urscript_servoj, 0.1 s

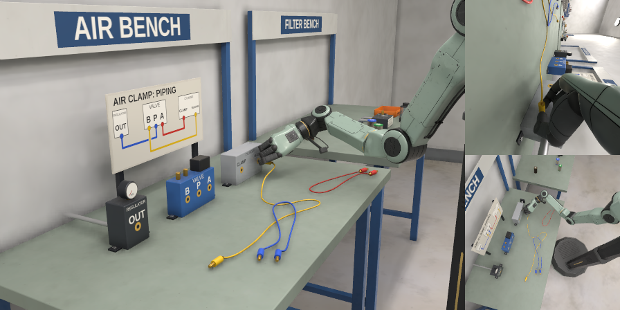R joints -23 23 77 61 -80 -137, 575 432 43, 47 66 -58, -80 60 4, 2, tips 23 40 128, 24 69 131, 8 54 75, -14 52 67. Torso joints 625. Base. Camera -975 743 500, 96 -13 -26, -14 -99 -2
servoj([-0.4100, 0.4077, 1.3513, 1.0616, -1.4008, -2.3966])
rq_move(250)
set_thumb([0.023, 0.040, 0.128])
set_index([0.024, 0.069, 0.131])
set_middle([0.008, 0.054, 0.075])
set_ring([-0.014, 0.052, 0.067])
set_torso([0.625])
set_base([0.000, 0.000, 0.0000])

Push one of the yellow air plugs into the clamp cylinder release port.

servoj([-0.4109, 0.4133, 1.3426, 1.0614, -1.3985, -2.3985])
rq_move(255)
set_thumb([0.023, 0.044, 0.127])
set_index([0.025, 0.064, 0.129])
set_middle([0.008, 0.054, 0.076])
set_base([0.000, 0.000, -0.0001])
